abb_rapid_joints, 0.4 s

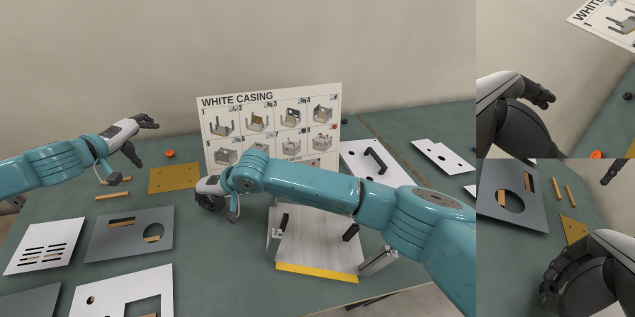R joints 67 6 -86 84 55 -52 10, 428 125 892, 0 0 -100, 35 94 0, 15, tips 16 33 123, 24 63 125, 6 64 125. L joints 30 75 -43 121 11 -33 67, 521 320 1014, 50 -9 -86, -85 15 -50, 96, tips 15 12 123, 21 -106 124, 4 -106 125. Torso joints 351. Base. Head 8 46. Camera 133 11 1408, 68 10 -72, 14 -99 0
T_ROB_R: MoveAbsJ [67.1,6.1,-85.7,84.4,55.5,-51.7,10.2], vmax, fine, tool0;
T_ROB_R: g_MoveTo 15.5;
T_ROB_R: Set_thumb [16.4,33.4,123.1];
T_ROB_R: Set_index [23.7,63.4,124.6];
T_ROB_R: Set_middle [6.0,64.3,124.8];
T_ROB_L: MoveAbsJ [30.4,75.5,-42.6,121.4,11.2,-33.5,67.0], vmax, fine, tool0;
T_ROB_L: g_MoveTo 96.0;
T_ROB_L: Set_thumb [15.2,12.0,123.1];
T_ROB_L: Set_index [21.2,-105.7,124.2];
T_ROB_L: Set_middle [4.1,-106.3,125.3];
Set_torso [351.0];
Set_base [0.0,0.0,0.0];
Set_head [8.2,46.4];

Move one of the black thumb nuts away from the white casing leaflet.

T_ROB_R: MoveAbsJ [76.2,7.1,-80.2,92.2,62.4,-61.7,14.1], vmax, fine, tool0;
T_ROB_R: g_MoveTo 1.0;
T_ROB_R: Set_thumb [16.3,53.3,116.1];
T_ROB_R: Set_index [21.7,53.4,121.6];
T_ROB_R: Set_middle [5.9,52.1,119.7];
T_ROB_L: MoveAbsJ [30.5,75.6,-42.6,121.5,11.4,-33.5,66.9], vmax, fine, tool0;
T_ROB_L: Set_thumb [15.1,11.9,123.1];
T_ROB_L: Set_index [21.2,-105.6,124.3];
T_ROB_L: Set_middle [4.0,-106.1,125.3];
Set_base [-0.1,-0.1,0.0];
